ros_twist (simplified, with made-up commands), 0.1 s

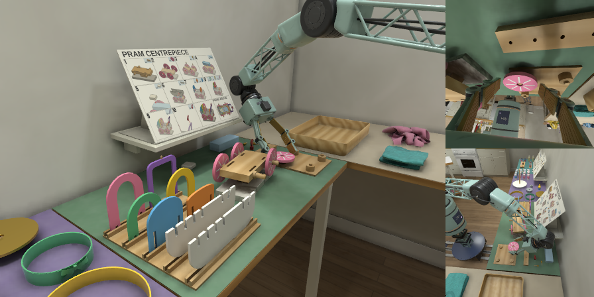R 781 -284 50, -69 19 -69, -27 -96 0, 112. Base. Camera 302 731 462, 57 -75 -34, -80 -61 0

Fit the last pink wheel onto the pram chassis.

twist: {linear: {x: 0.000, y: 0.000, z: 0.000}, angular: {x: 0.00, y: 0.00, z: 0.00}}
gripper: {position: 0.086}
cmd_vel: {linear: {x: 0.000, y: 0.000}, angular: {z: 0.00}}
